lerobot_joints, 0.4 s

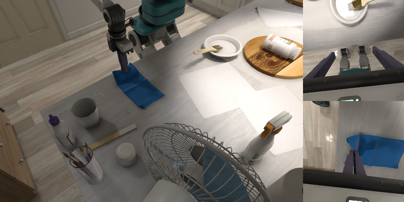R joints -20 115 8 84 -64 81 -92, 411 -549 55, 0 0 -100, 100 0 0, 4. L joints 116 3 -75 80 114 -109 85, 371 -40 223, 0 0 -100, 0 -100 0, 128. Torso joints 228. Camera 1054 -862 658, -52 37 -77, 61 79 -4
{"right_j1.pos": -19.6, "right_j2.pos": 115.4, "right_j3.pos": 8.3, "right_j4.pos": 83.6, "right_j5.pos": -64.3, "right_j6.pos": 80.6, "right_j7.pos": -92.5, "right_grip.pos": 3, "left_j1.pos": 116.2, "left_j2.pos": 2.9, "left_j3.pos": -74.9, "left_j4.pos": 79.8, "left_j5.pos": 114.3, "left_j6.pos": -109.3, "left_j7.pos": 84.7, "left_grip.pos": 100, "t1.pos": 228.4}

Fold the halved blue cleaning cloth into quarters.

{"right_j1.pos": -23.8, "right_j2.pos": 119.3, "right_j3.pos": 12.5, "right_j4.pos": 78.7, "right_j5.pos": -61.2, "right_j6.pos": 81.0, "right_j7.pos": -93.9, "right_grip.pos": 0, "left_j1.pos": 116.2, "left_j2.pos": 2.9, "left_j3.pos": -74.9, "left_j4.pos": 79.8, "left_j5.pos": 114.3, "left_j6.pos": -109.2, "left_j7.pos": 84.7, "left_grip.pos": 100, "t1.pos": 228.4}
